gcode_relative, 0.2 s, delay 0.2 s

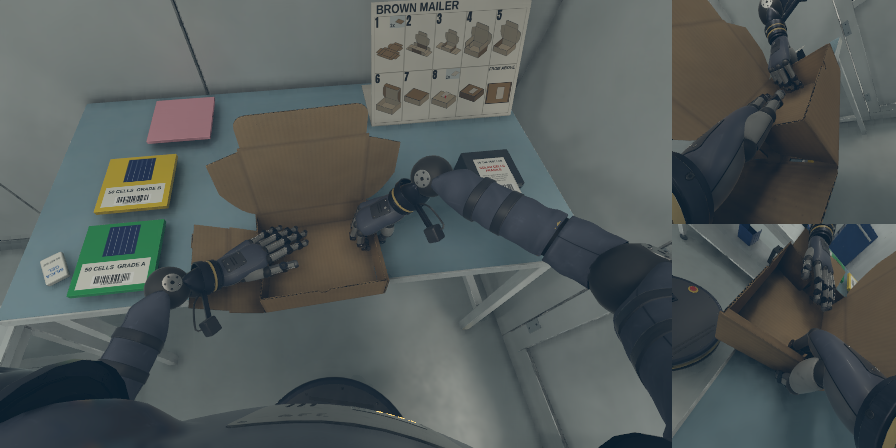R 478 -33 818, 2 -8 -100, -24 97 -8, 6, tips 14 40 123, 21 60 125, 4 61 124, -12 62 122, -27 64 109. L 387 171 803, 22 -37 -90, -66 63 -42, 29, tips 57 -104 74, 26 -143 97, 4 -153 102, -17 -145 98, -40 -123 85. Base. Head 7 58. Camera 116 9 1475, 52 6 -85, 12 -99 0

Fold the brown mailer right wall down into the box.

T1 G91 G1 X0.3 Y0.9 Z0.1 A0.0 B0.0 C0.0 S0.0
T1 M100 (middle) 0.8 -0.9 -0.6
T2 G91 G1 X0.4 Y0.0 Z0.0 A0.0 B0.0 C0.0 S29.9
T2 M100 (thumb) -1.3 0.0 0.2
M100 (base) 0.1 0.0 -0.1
